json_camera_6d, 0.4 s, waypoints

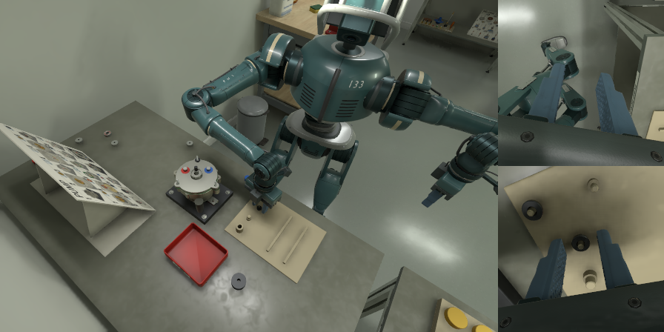R 37 133 860, -6 63 77, 72 56 -40, 32. L 520 93 736, -6 62 78, -77 47 -44, 32. Base. Camera 777, 6 -63 -77
{"right": {"position": [0.037, 0.133, 0.860], "rotation": [0.686, -0.533, 0.494, 0.724, 0.561, -0.400], "gripper": 0.032}, "left": {"position": [0.520, 0.093, 0.736], "rotation": [0.637, 0.625, -0.452, -0.769, 0.469, -0.435], "gripper": 0.032}, "base": [0.000, 0.000, 0.000]}

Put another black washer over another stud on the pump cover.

{"right": {"position": [0.036, 0.136, 0.865], "rotation": [0.690, -0.533, 0.490, 0.721, 0.566, -0.401], "gripper": 0.032}, "left": {"position": [0.521, 0.093, 0.736], "rotation": [0.637, 0.625, -0.452, -0.769, 0.469, -0.435], "gripper": 0.032}, "base": [0.000, 0.000, 0.000]}
